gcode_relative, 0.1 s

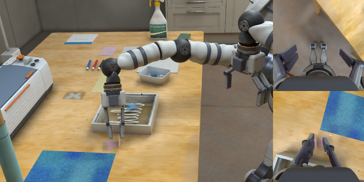R 642 -301 53, 25 37 -89, 87 -49 4, 26. L 343 -1 218, 0 0 -100, 0 -100 0, 120. Camera 1111 598 773, -47 -74 -48, -82 57 -8

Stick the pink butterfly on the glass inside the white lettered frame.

T1 G91 G1 X0.3 Y0.2 Z-2.8 A-0.1 B-0.3 C-0.2 S26.0
